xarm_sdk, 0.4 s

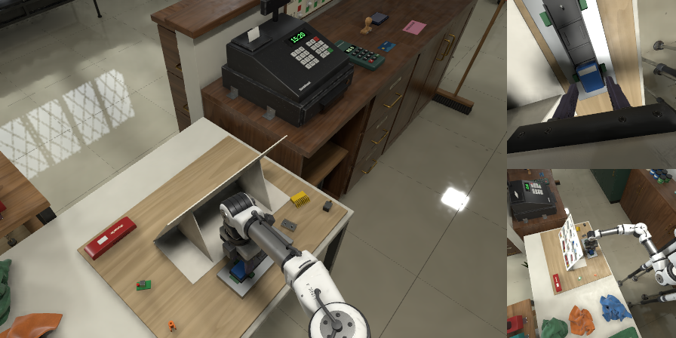R 568 -465 86, -6 4 -100, -99 12 7, 48. Base. Camera 233 -137 1004, 44 -49 -75, -75 -66 0
arm.set_servo_cartesian([567.6, -465.2, 85.5, 176.2, 2.1, -97.2])
arm.set_gripper_position(372)
base.move(0.0, 0.0, 0.0)

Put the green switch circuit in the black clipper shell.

arm.set_servo_cartesian([580.1, -387.4, 103.9, 176.6, 0.4, -127.8])
arm.set_gripper_position(187)
base.move(0.0, 0.1, 0.0)
